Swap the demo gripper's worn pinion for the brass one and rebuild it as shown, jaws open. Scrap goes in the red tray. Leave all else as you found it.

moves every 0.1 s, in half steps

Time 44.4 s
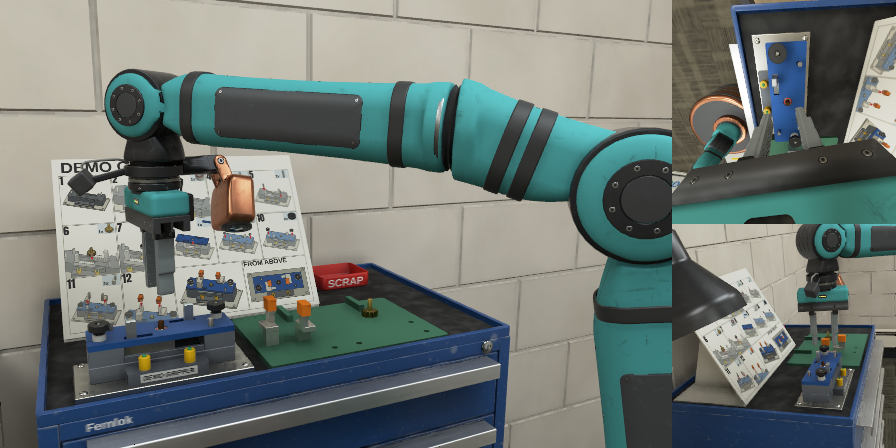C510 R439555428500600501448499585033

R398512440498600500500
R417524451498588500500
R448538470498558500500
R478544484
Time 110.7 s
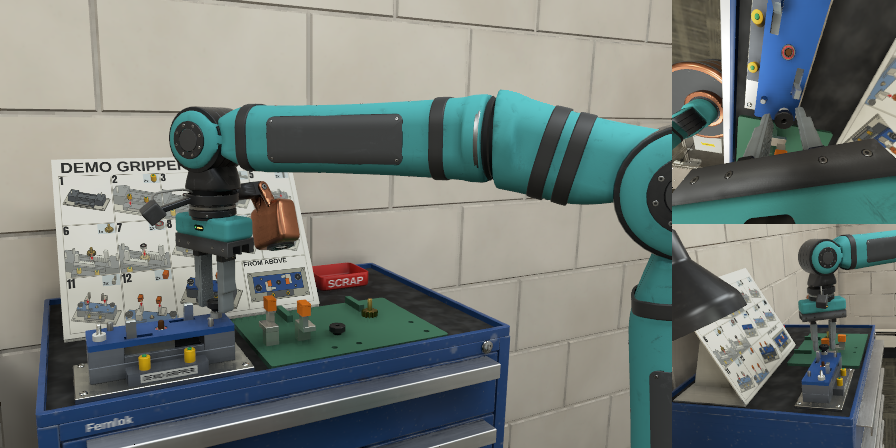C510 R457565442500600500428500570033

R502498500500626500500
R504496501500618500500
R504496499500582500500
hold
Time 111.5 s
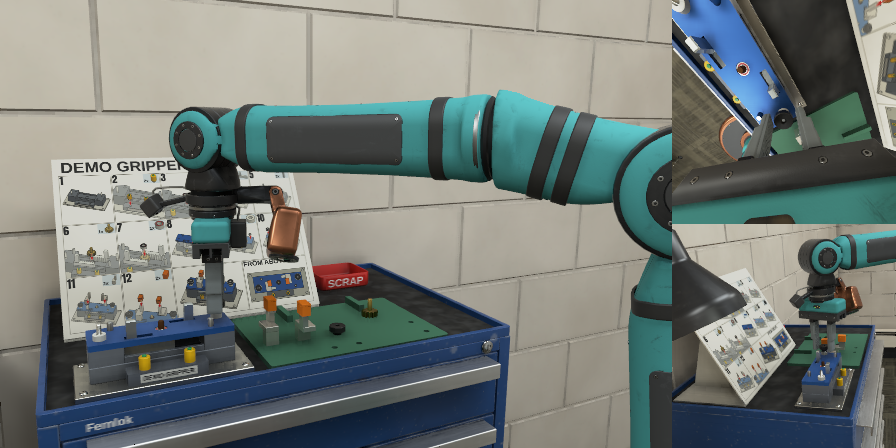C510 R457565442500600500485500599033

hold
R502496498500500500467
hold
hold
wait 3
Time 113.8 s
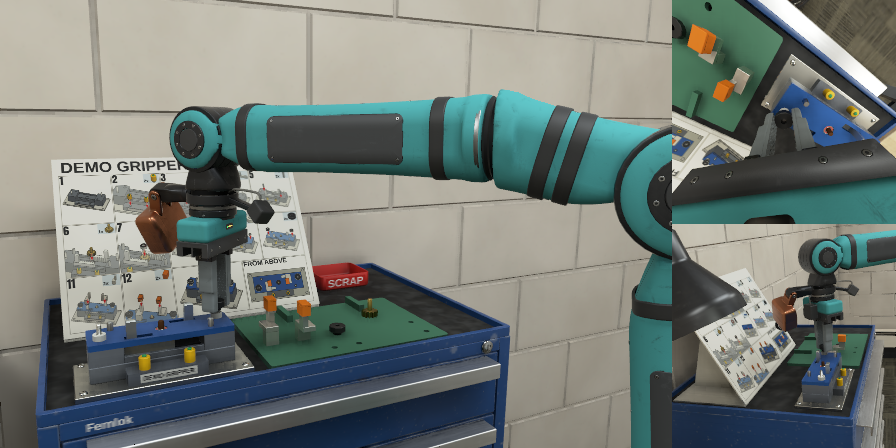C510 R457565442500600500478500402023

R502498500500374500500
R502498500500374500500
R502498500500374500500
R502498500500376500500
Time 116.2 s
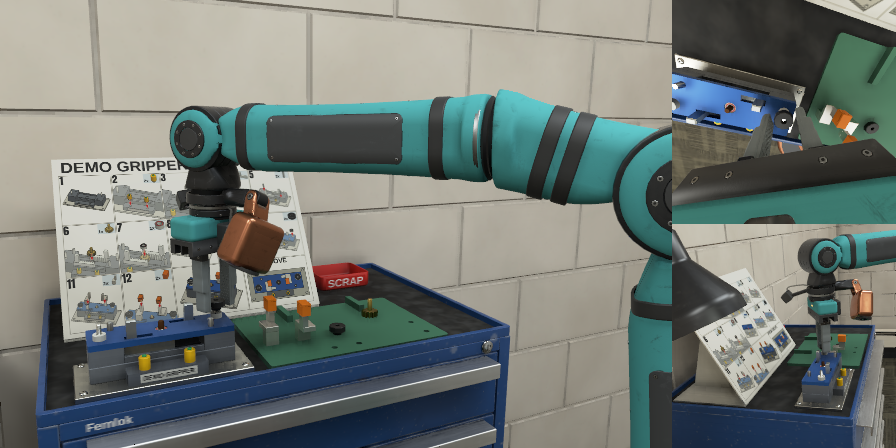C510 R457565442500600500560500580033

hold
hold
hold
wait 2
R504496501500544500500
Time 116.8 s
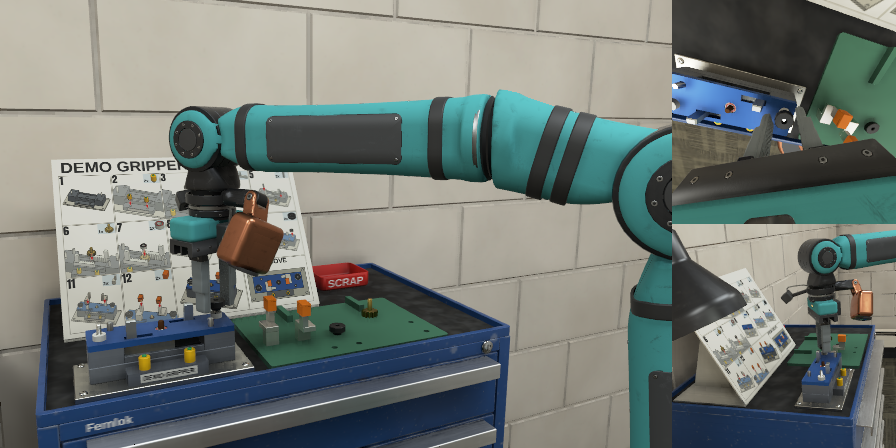C510 R457565442500600500560500580033

R504496501500588500500
R502496500500620500500
R502498500500624500500
R502498498500626500500
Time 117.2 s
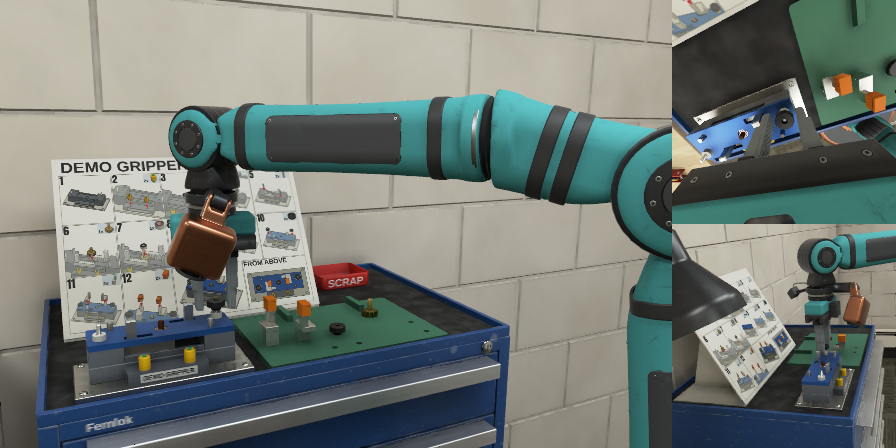C510 R457565442500600500598500521033

R504498499500626500500
R504496499502626500500
R504496501502624500500
R502498500502624502500
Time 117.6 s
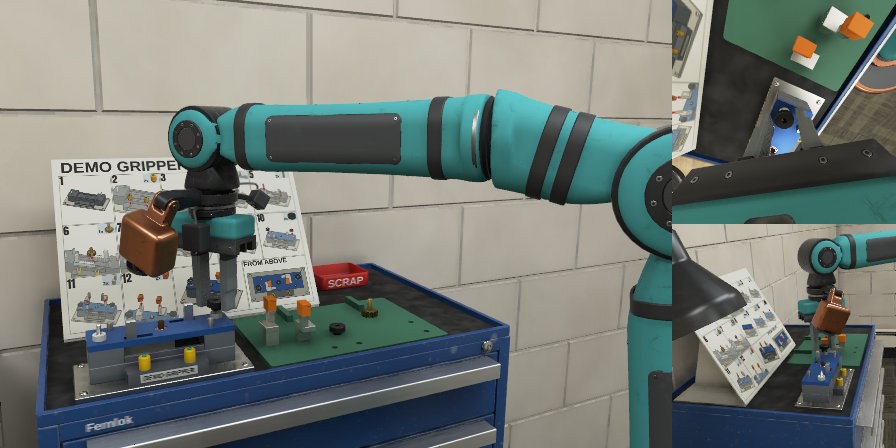C510 R457565442501600500584500446033

R502498500500624502500
R502498498500626502500
R502496498500626500500
R502498498500626500500
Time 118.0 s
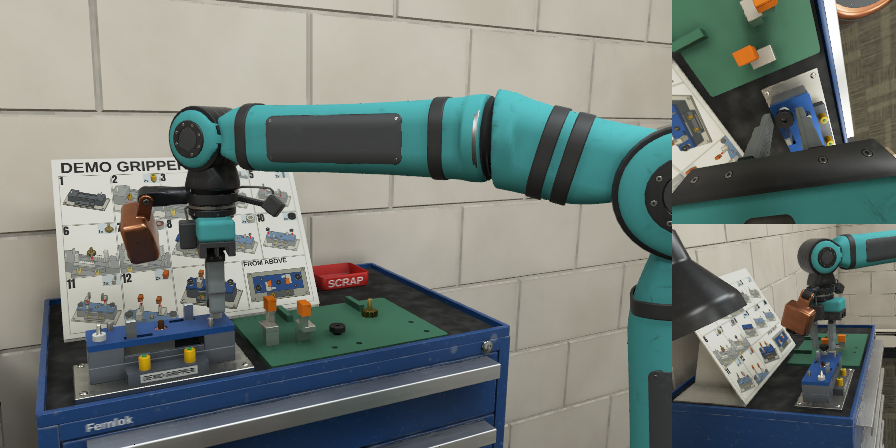C510 R457565442500600500521500402033

R504498501500624500500
R504498501502624500500
R504496499502626500500
R502496498502626500500
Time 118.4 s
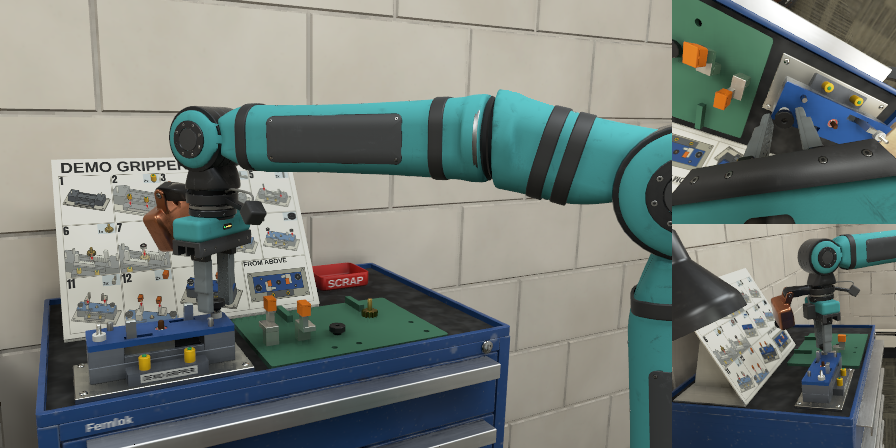C510 R457565442500600500446500416033

R502496498500626500500
R502498500500624500500
R502498500500618500500
R502498500500582500500
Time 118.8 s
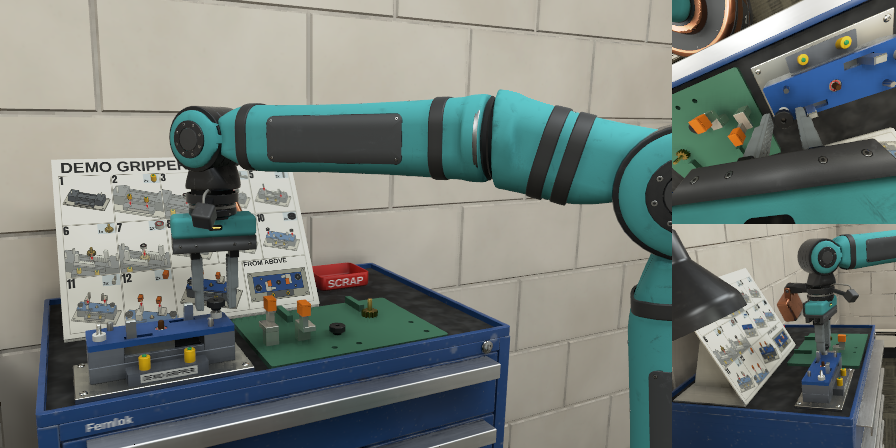C510 R457565442500600500403500476033

hold
hold
hold
hold
R504496499500500500467
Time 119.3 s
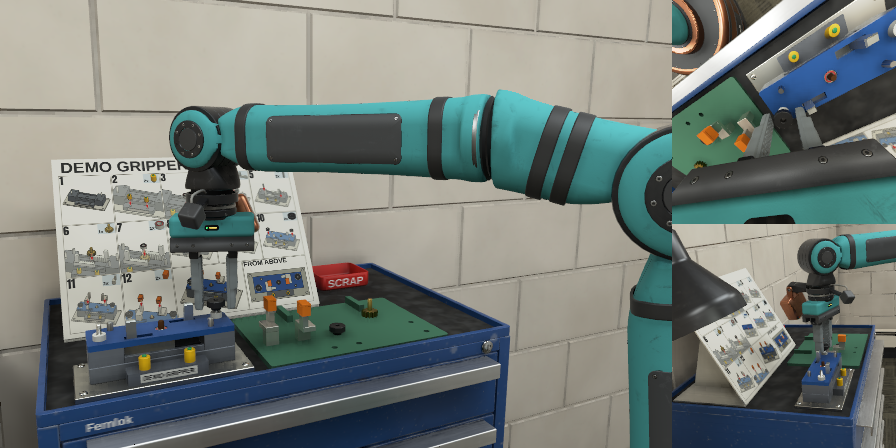C510 R457565442500600500401500486033

hold
hold
hold
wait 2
R502498498500456500500
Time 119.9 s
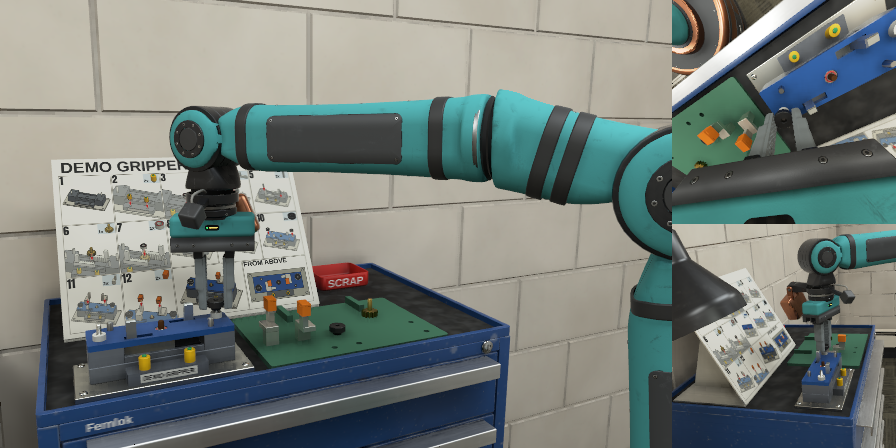C510 R457565442500600500401500486023

R502498498500410500500
R502498498500378500500
R502498498500372500500
R502498498500372500500
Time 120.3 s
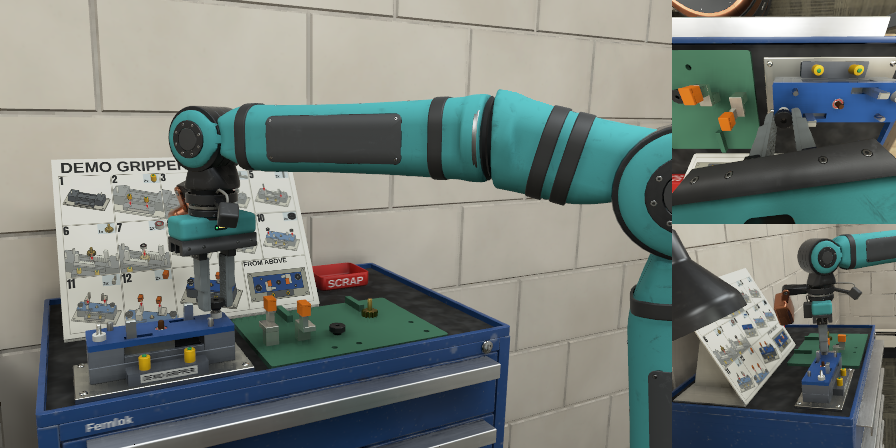C510 R457565442500600500429500430023

R502498500500372500500
R504496501500372500500
R504496501500372500500
R504496501500372500500
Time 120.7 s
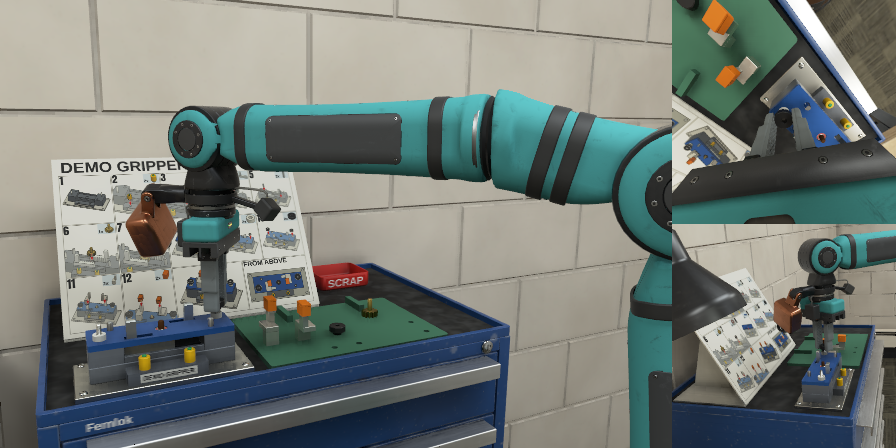C510 R457565442500600500501500400023

R504496501500372500500
R504496501498372500500
R504496501498372500500
R504496501500372500500
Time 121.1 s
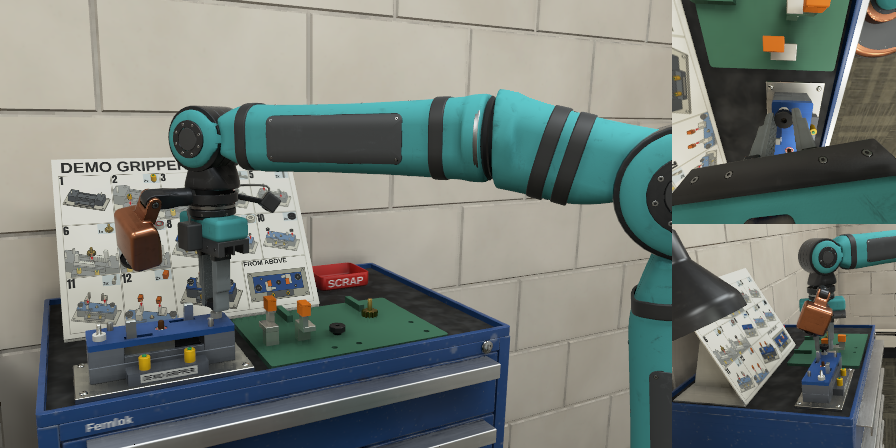C510 R457565442500600500573500431023

R502496500500372500500
R502494500500372500500
R502494502500372500500
R502494502500372500500
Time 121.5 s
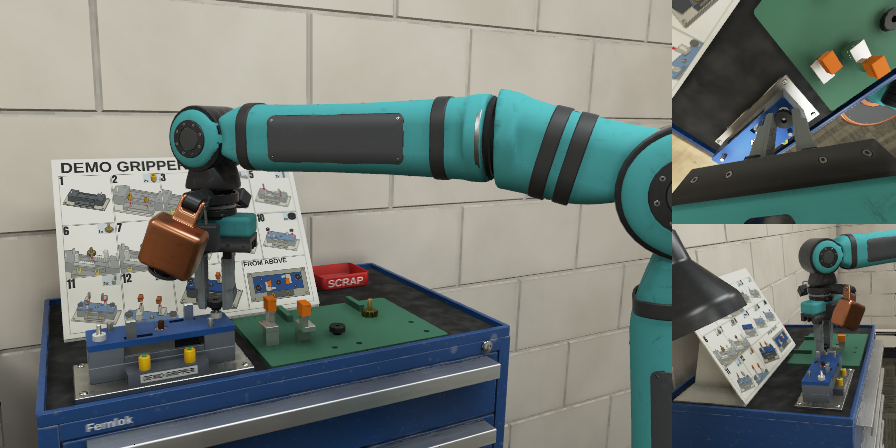C510 R457565442500600500600500505023

R502494502500380500500
R502494500500416500500
hold
hold
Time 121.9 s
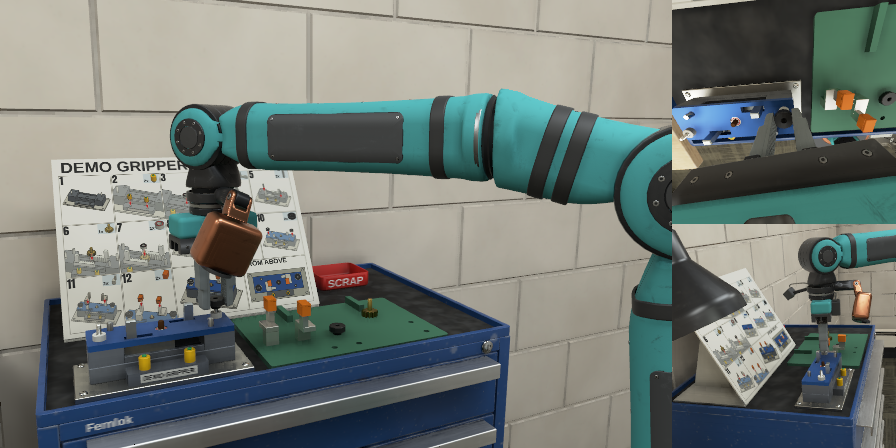C510 R457564442500600500582500557023

hold
R502498500500500500500
hold
hold
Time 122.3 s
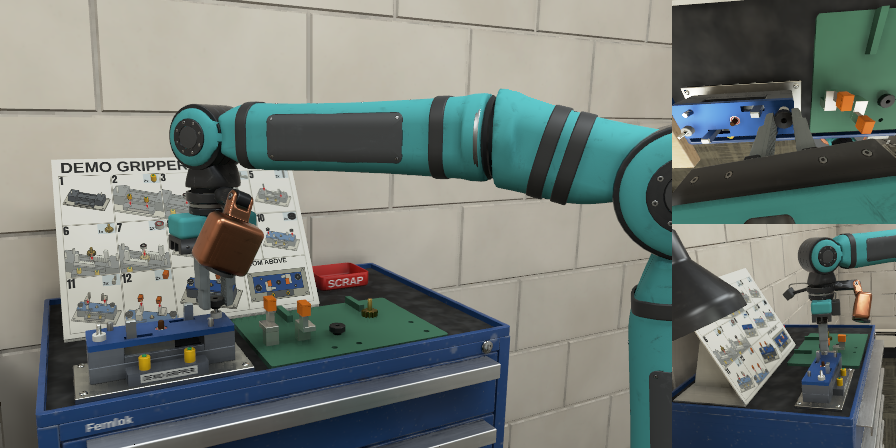C510 R457564442500600500581500558023

R502484500
R506468503500504500500
R521454509500520500500
R542452517502540500500
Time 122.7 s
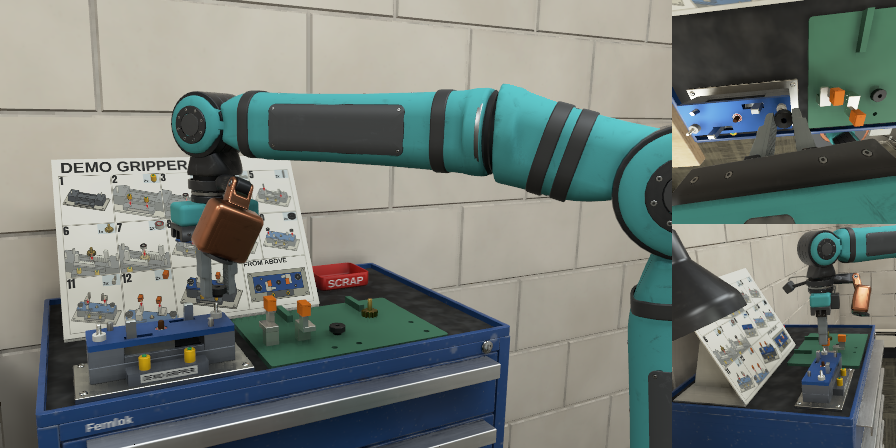C510 R459559443500600500585500553023

R572464529502558500500
R595480539500570500500
R610494545500576500500
R614498546500578500500
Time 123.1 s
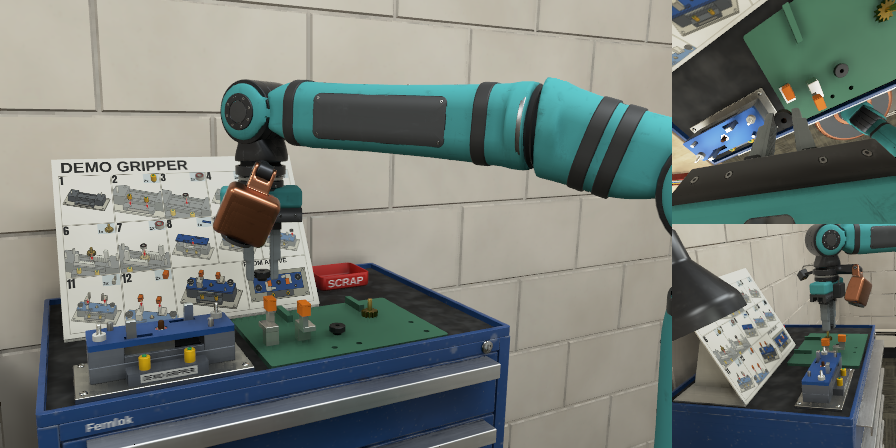C510 R475556450500600500599500512023

R616498546502578500500
R614498548500580500500
R614502548500580498500
R610512547500578498500
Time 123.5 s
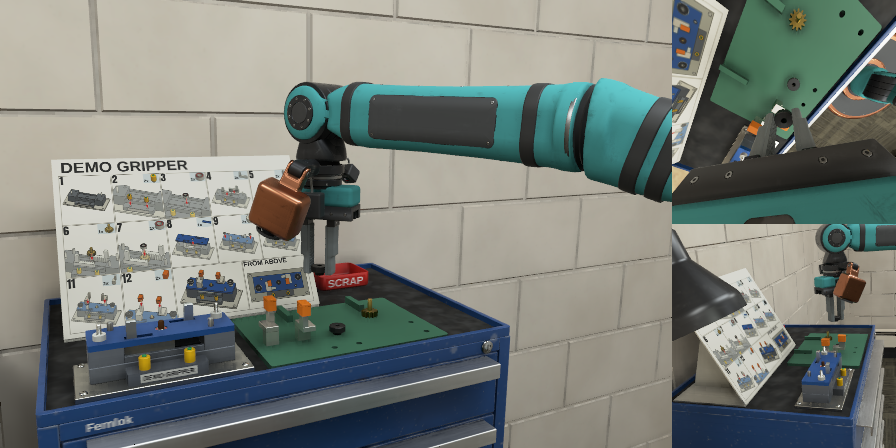C510 R495557459499600499593500464023

R603536542502578498500
R590560536502578498500
R565584526502576498500
R538594516500570498500
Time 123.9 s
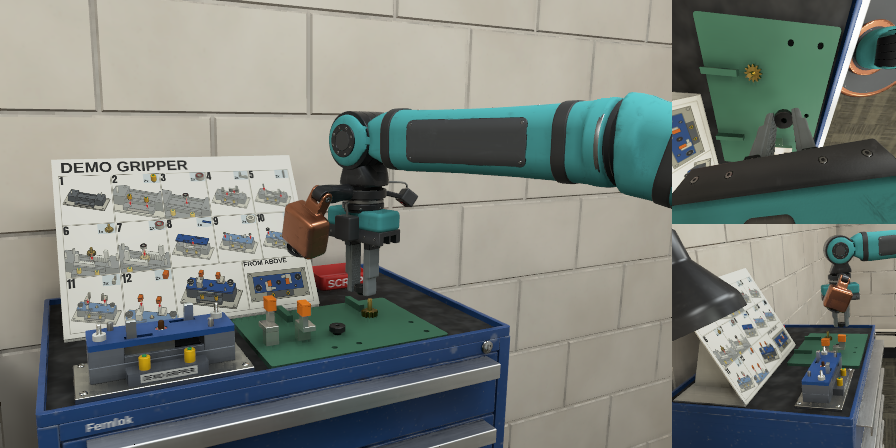C510 R510568465500600500565500424023

R517582505500546500500
R508562501500522500500
R502540498502506500500
R500526498
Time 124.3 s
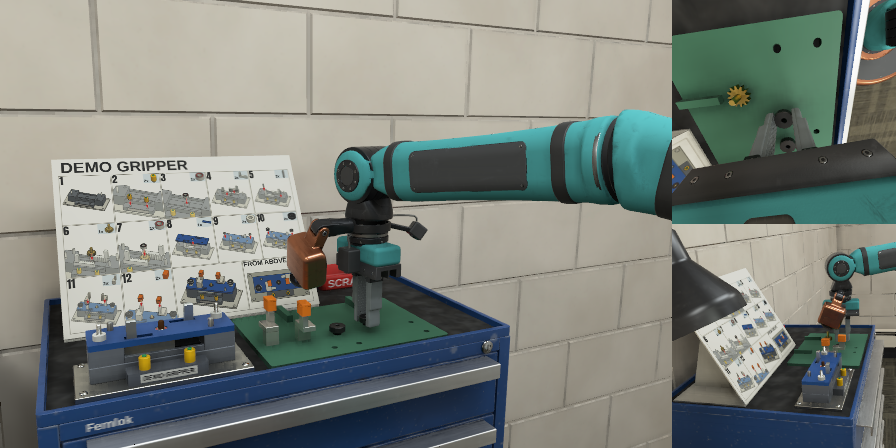C510 R511579466500600500553500415023

R500514498
hold
hold
R502500498500500500514
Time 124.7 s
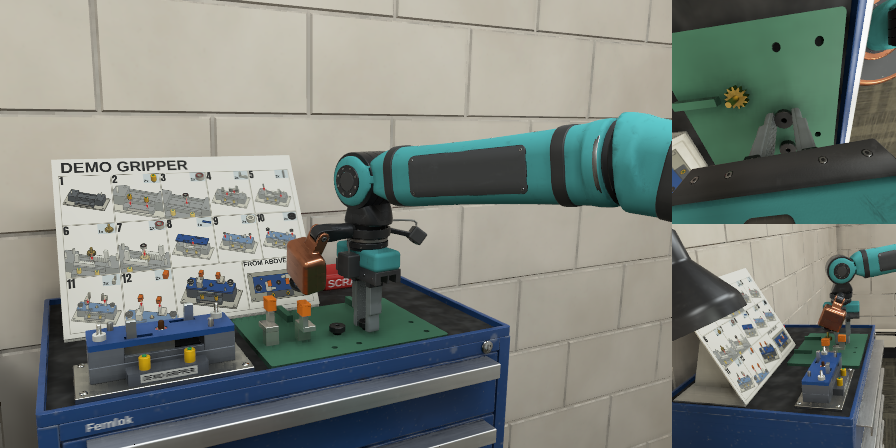C510 R511581466500600500553500415023

R502500498500500500507
hold
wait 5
R498498498
hold
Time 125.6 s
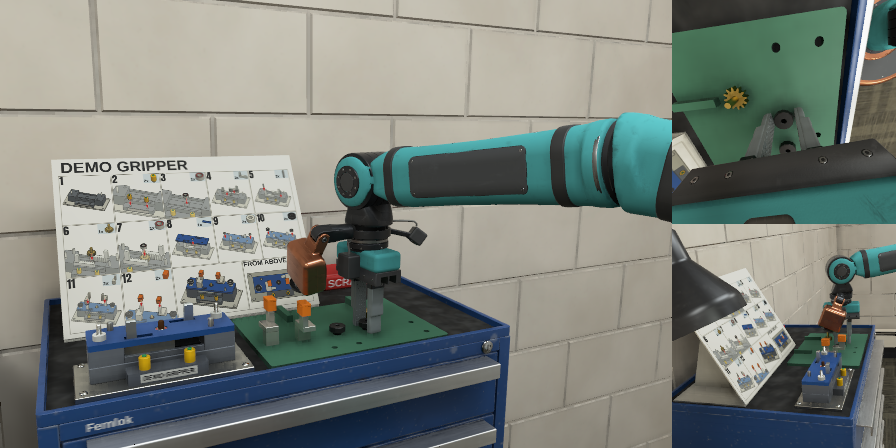C510 R511581466500600500553500415030

hold
hold
R502482498
R500460498500504500500
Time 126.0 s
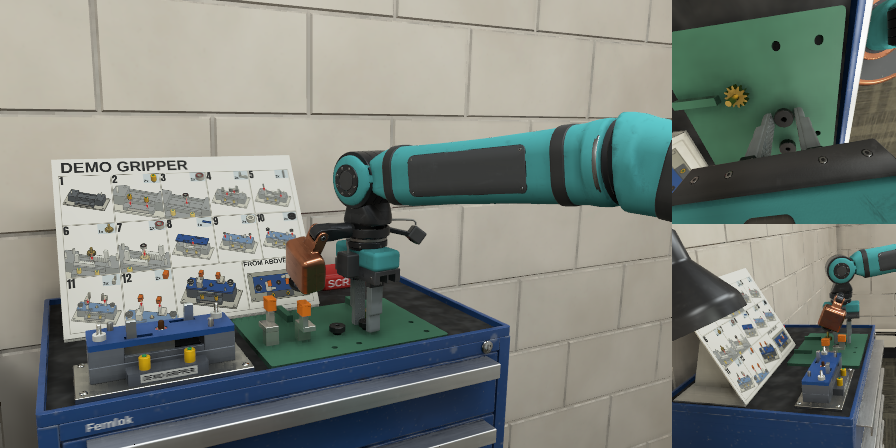C510 R511579465500600500553500415030

R495426495500528500500
R485402492500556500500
R464394482500574500500
R441404473500582500500
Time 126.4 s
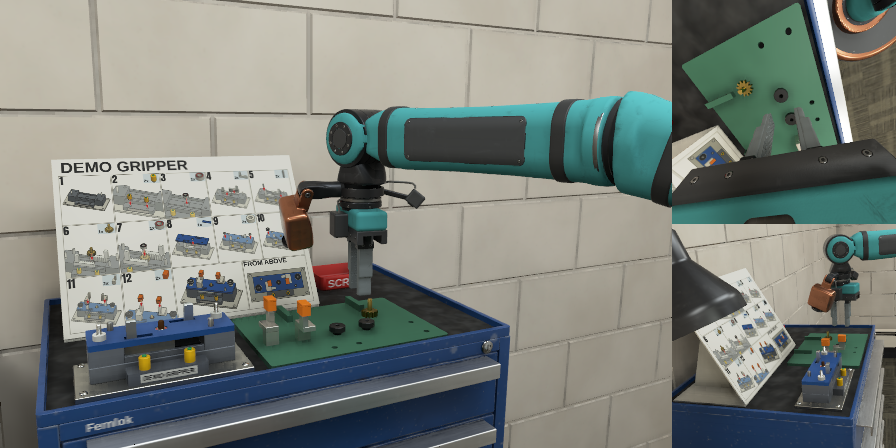C510 R507563464500600500522500402030

R415432463500582500500
R398458454500584500500
R389480448500582500500
R385492448500582502500
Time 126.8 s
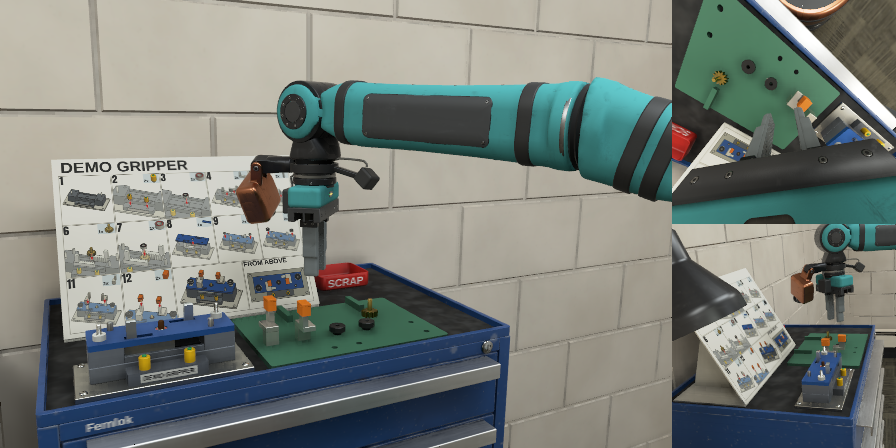C510 R489556456501600500471500404030

R385498448500582502500
R385498448500582502500
R387500448500582500500
R392502449500578500500
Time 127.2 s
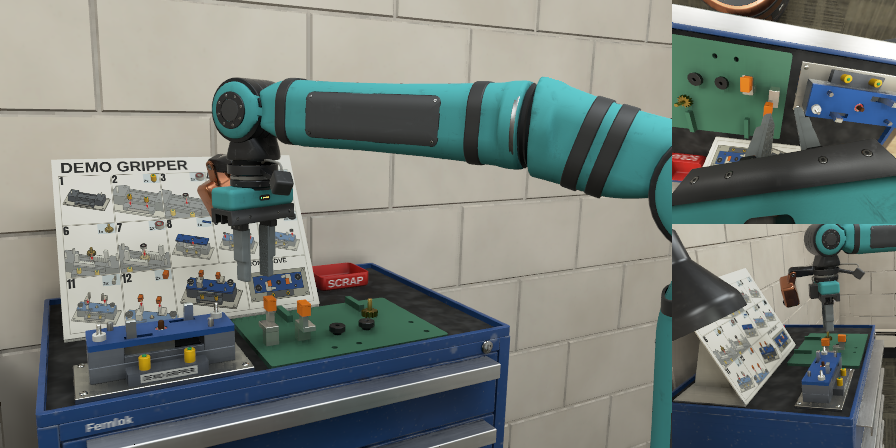C510 R468556447501600500427501431030

R413514460500568502500
R440530471500554502500
R470544485500532502500
R489554492
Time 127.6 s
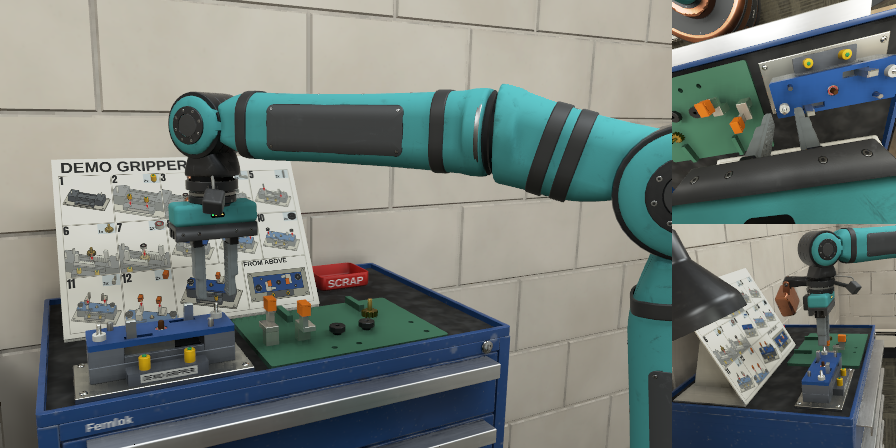C510 R457562442500600500410501456030

R500546498
R504534499
R504516501
hold
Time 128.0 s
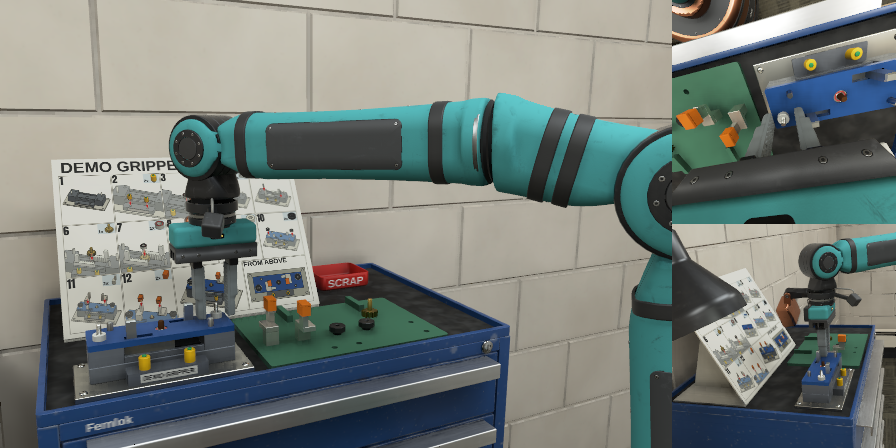C510 R457568442500600500410500456030

R502500500
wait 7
R504496501
hold
hold
hold
hold
hold
hold
R504498501500502500470
